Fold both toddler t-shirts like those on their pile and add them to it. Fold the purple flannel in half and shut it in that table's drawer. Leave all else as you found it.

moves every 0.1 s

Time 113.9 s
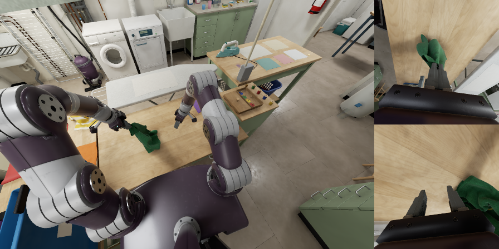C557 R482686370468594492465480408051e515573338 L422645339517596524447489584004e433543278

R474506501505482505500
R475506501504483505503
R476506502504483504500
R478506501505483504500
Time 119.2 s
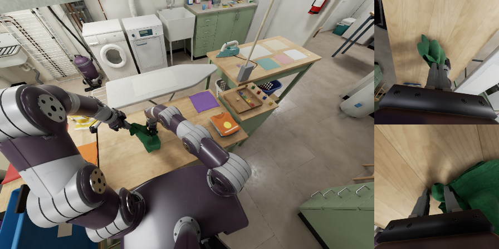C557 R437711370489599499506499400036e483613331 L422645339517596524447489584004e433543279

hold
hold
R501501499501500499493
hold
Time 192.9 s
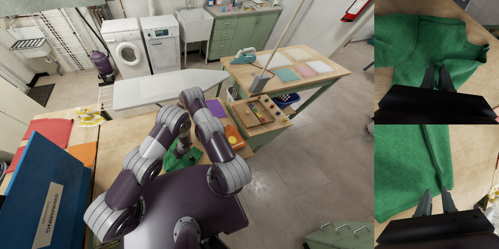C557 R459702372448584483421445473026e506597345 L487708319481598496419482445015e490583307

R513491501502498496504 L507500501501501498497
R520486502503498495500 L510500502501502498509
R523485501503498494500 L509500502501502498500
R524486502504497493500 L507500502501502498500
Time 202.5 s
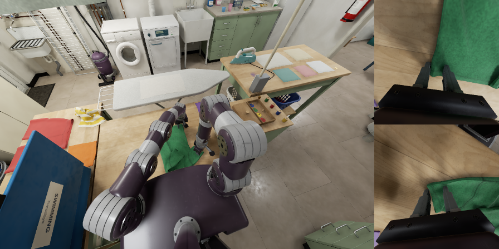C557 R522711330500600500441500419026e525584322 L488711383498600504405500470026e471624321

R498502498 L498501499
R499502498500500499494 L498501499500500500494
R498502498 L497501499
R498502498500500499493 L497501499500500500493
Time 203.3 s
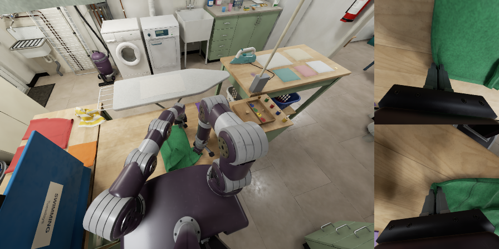C557 R521711329500600500441500420003e524584320 L486711383498600505405500470003e470622321

R498501497 L497501498
hold
L498501498
hold
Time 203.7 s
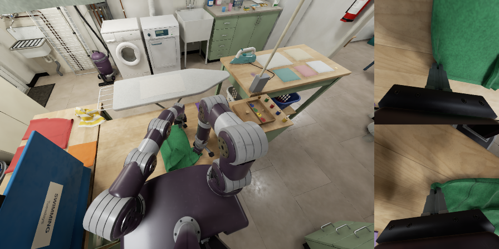C557 R521711329500600500441500420003e524584320 L486711382498600505405500470003e470621321

hold
hold
R498493497500502500500 L498497498501500500500
R497484497500504500500 L498493498503500499500
R495475497500505500500 L497488498503500499500
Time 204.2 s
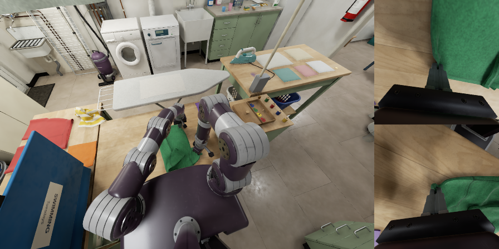C557 R521708328500600500438500421003e523581319 L485710382499600506405501470003e470616321

R494471496500505500500 L497486497503500499500
R493474496500507500500 L496487497502500498500
R492480496500508500500 L496490497502500497500
R489483496499509500500 L496493498502500497500
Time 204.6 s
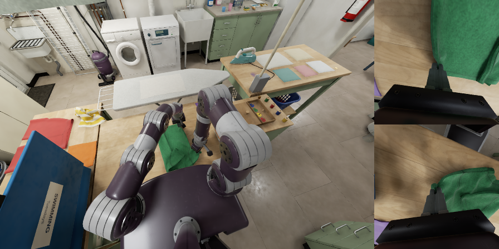C557 R518698327500600501431500427003e521571318 L484705382501599510405504470003e469607322

R487485495499510500500 L496494498502500497500
R486487495500510500500 L495494498502500496500
R486488495500510500500 L495494497501499496500
R484489494500513499500 L494494497501500494500
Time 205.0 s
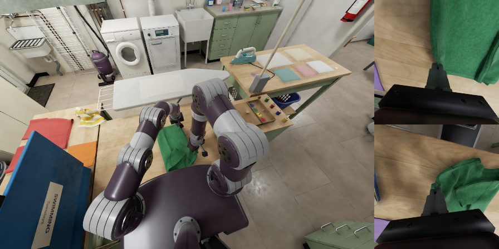C557 R513692325500600500422500438003e517565317 L483703381506599513405510470003e467601322

R482490493500515499500 L493495497501500493500
R481491493501516499500 L492495497502500492500
R480492493501516499500 L491496496502500492500
R479494492501516499500 L491497496502500492500
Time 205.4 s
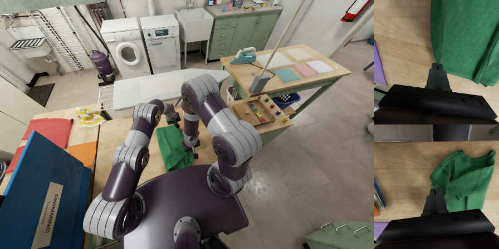C557 R505688323502600501410503457003e509562315 L480702380516597515407520470003e462597322

R478497493500515499500 L492497497501500492500
R478500493500514499500 L492499497501500491500
R478502493500512498500 L491500497502501490500
R478504493501511498500 L492500497502501489500
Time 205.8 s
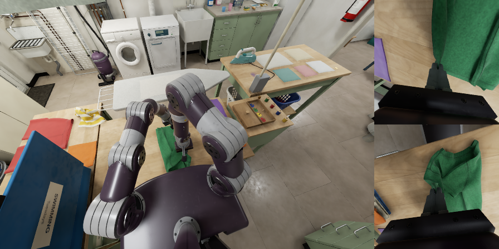C557 R496688320505600501403505476003e498561314 L476701379529594517410532471003e455595322

R479506493501511498500 L492499497502501489500
R481507494501512498500 L493500497501501489500
R483508494500511499500 L494501497501500489500
R484510495500508499500 L495502497502500490500
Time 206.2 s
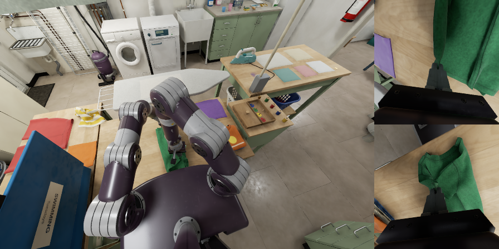C557 R489691317509600500401509492003e488565313 L474702378543588519416547473003e449597323

R486511495500505499500 L495502497502501492500
R487513495500504498500 L495503497502501492500
R488514496500503499500 L495503497502500492500
R489515496500503499500 L496504497502500492500
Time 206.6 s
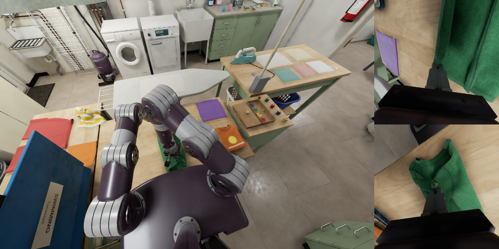C557 R483697316511599500401511498003e481571312 L471703377553582521422557475003e443600323

R491514497500504499500 L497503498502500492500
R494510498500504498500 L498502499502500492500
R496507498500503498500 L498501499502500493500
hold
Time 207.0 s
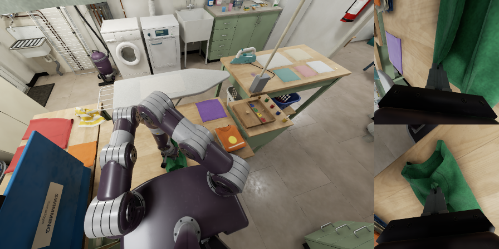C557 R480702315514599499401514503003e477576311 L470705377561575523428566477003e439604323

R500501499500501500500 L500499499501500498500
hold
hold
hold
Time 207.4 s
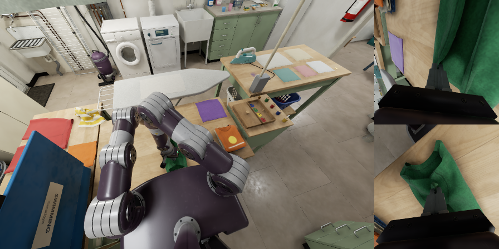C557 R480702315514599499401514504003e477576311 L470705377563574524429567477003e438605323

hold
hold
R502500499 L502499500
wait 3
R501499499
hold
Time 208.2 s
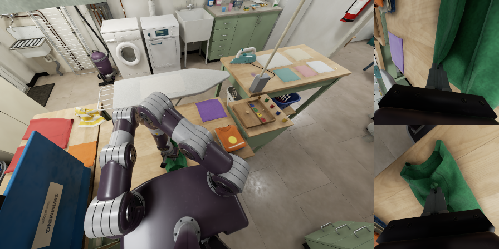C557 R480702315514599499401514504003e477576311 L470704377563574524429567477003e439605323

hold
hold
R501501499502500500514 L500499499500500500514
R501502499503499500517 L499499499500500500519
R500503499503499500500
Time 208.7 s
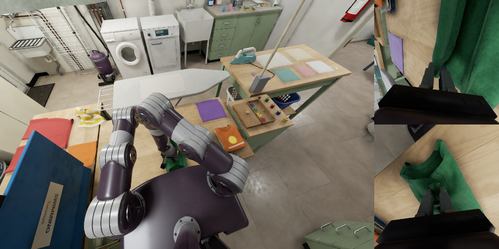C557 R480703315514599501401514504020e477576311 L470704377563574524429567477022e438605323

R499504498503499501500 L499499498
R496503498502498501497 L497498497500500502500
R492502497 L494498497499500504500
R489501495500498500500 L491498497499500505500
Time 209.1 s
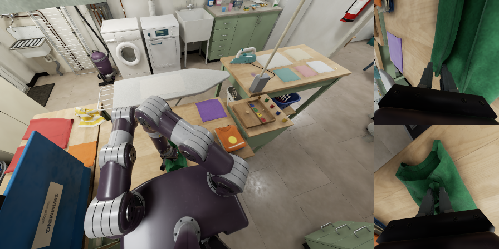C557 R478704314513599504401513502017e475578309 L469704376561576523428565477022e438604323

R486501494 L488499496498500505500
R486501495500498500500 L487498495498500505500
R489500496 L488497496499501505505
R494498497500498500505 L489496496500502506500
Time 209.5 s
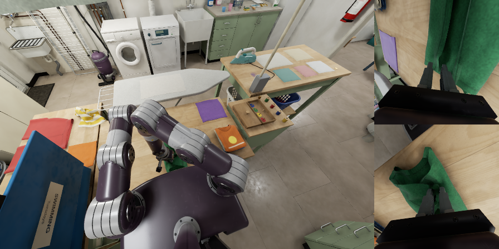C557 R473705312514599504401514499017e473579306 L464704375556580521423560476022e437601323

R497495498500496500504 L491494494500503507500
R499492499499495500500 L492490493500504508500
R499490499499496500500 L492487493500504508500
R500488500499496500500 L493485493500504508500
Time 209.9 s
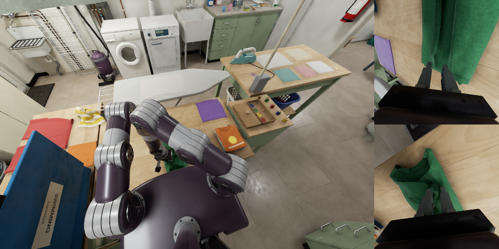C557 R471702312514599504401514494021e473576304 L459700373548586519417551480027e437594322

R499487500500496500504 L493484492500505508503
R500487500500496500500 L492485491500505508500
R501489499499495500500 L492487489500505508500
R503489500499492501503 L491488487501507508500
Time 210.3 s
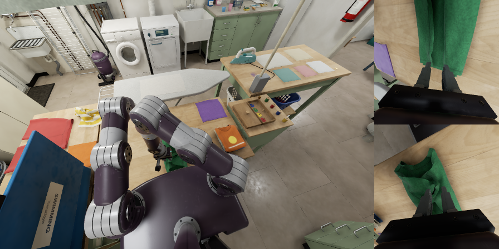C557 R471697312513599504402514487025e475572304 L456695369539591516410542486030e438586319

R506490502498488501506 L490489484501510507504
R511491504498486501500 L489489480502512506500
R515491505498486501503 L488490475502513506500
R518490506498486501500 L487490471502513507500
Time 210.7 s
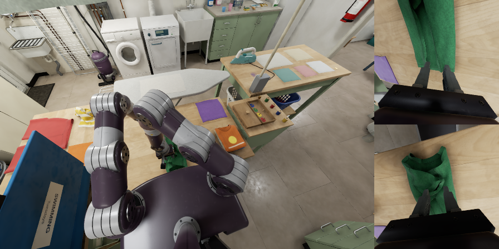C557 R475693314511599504406512469034e479567305 L451690361533593514406533501034e437578316

R520491507498486501503 L488491468502513507504
R521492508498486501500 L490492467502513507500
R521493507498486501503 L493494468502512506500
R520494507499486501500 L496496469502512506500
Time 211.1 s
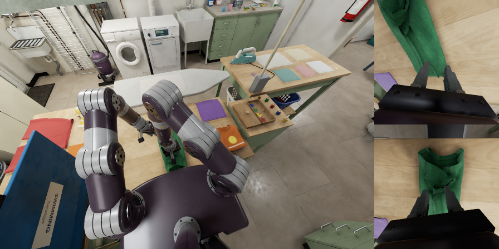C557 R482690318508600502414508450040e485564310 L447687349526596512405524519038e437570311

R518496507499486502500 L498497470502513506503
R516498506499485502500 L502498471501514505500
R515499506499484503500 L505500471500514504500
R516500505500484503500 L506501470500514503500
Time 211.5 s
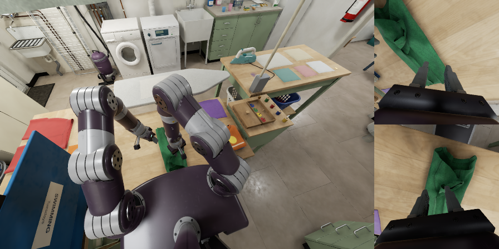C557 R489689321505600502427504432040e492562314 L447687337522597509409517538041e438565308

R517500505500485503503 L507502468500514502500
R516500504499485503500 L507502468500514502500
R515500505499484503500 L507502468499514503503
R514500505500484503500 L506502470499514503500
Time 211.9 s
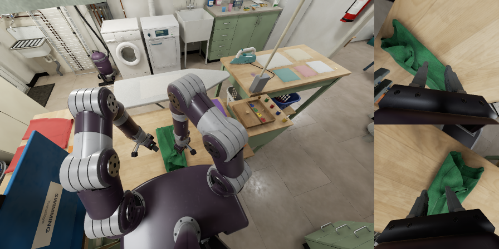C557 R495689324499600501444500417043e502562316 L449687324520598505418513556044e440564304

R513500505500484503500 L506502472500514502500e506498495
R511499504499484503500 L506502475500514502500e506500496
R509499503499484503503 L505502479500514503500
R506500502499484503500 L504502484500514503500
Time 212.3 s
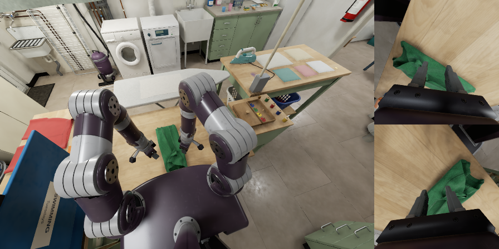C557 R499688326494600499465497406046e509562317 L452688314517599502431511571044e443563301

R504499501500486502500 L503501490500513502505
R503499500500491501500 L501500494499509501500
L500500497499503500497
R500500499 L500500499500500500500
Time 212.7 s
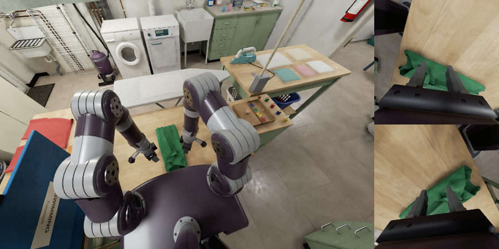C557 R500688327492600497479496402046e511562318 L452688312515599499440510579046e444563301

hold
hold
hold
B496498500
